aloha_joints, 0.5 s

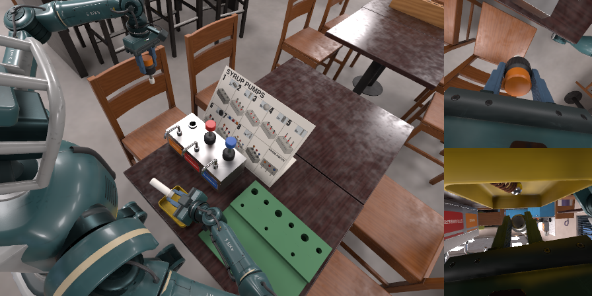R joints 65 61 -108 122 -49 23 -96, 283 -63 55, -9 87 -48, -97 -19 -16, 24. L joints 117 52 -101 90 -71 98 139, 481 283 305, 1 -5 -100, -98 -18 0, 44. Torso joints 340. Base. Camera 122 -376 850, 45 35 -82, 69 -72 7
[2.040, 0.904, -1.768, 1.573, -1.248, 1.709, 2.427, 0.40, 1.138, 1.070, -1.877, 2.138, -0.861, 0.399, -1.682, 0.22, 0.340, 0.000, 0.000, 0.000]

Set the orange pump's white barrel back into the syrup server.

[2.041, 0.903, -1.768, 1.572, -1.247, 1.710, 2.426, 0.30, 1.153, 1.056, -1.712, 2.139, -0.961, 0.645, -2.292, 0.13, 0.340, 0.000, 0.000, 0.000]
